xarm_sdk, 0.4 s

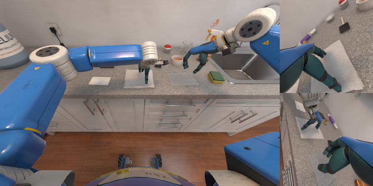R 529 -255 1056, 0 0 -100, 81 59 0, 35, tips 15 22 124, 21 71 125, 4 72 125. L 602 -27 952, 1 0 -100, -97 -24 -1, 96, tips 15 12 123, 21 -106 124, 4 -106 125. Base. Head 0 49. Camera 132 -2 1326, 66 0 -75, 0 -100 0
right.set_servo_cartesian([529.0, -254.5, 1056.3, -180.0, -0.1, 126.4])
right.set_gripper_position(306)
right.move_thumb(15.1, 21.9, 124.5)
right.move_index(21.1, 71.4, 125.1)
right.move_middle(4.2, 71.7, 124.9)
left.set_servo_cartesian([601.9, -26.7, 952.4, -179.6, -0.1, -76.3])
left.set_gripper_position(850)
left.move_thumb(15.2, 12.0, 123.1)
left.move_index(21.2, -105.7, 124.2)
left.move_middle(4.1, -106.2, 125.3)
base.move(0.0, 0.0, 0.0)
head.move(0.0, 48.7)

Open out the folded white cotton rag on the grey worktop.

right.set_servo_cartesian([529.1, -254.6, 1056.1, -180.0, -0.1, 126.4])
right.set_gripper_position(304)
right.move_thumb(15.2, 22.5, 123.9)
right.move_index(21.0, 71.6, 125.2)
right.move_middle(4.1, 71.0, 124.9)
left.set_servo_cartesian([613.9, -11.5, 954.3, -179.1, 0.0, -60.4])
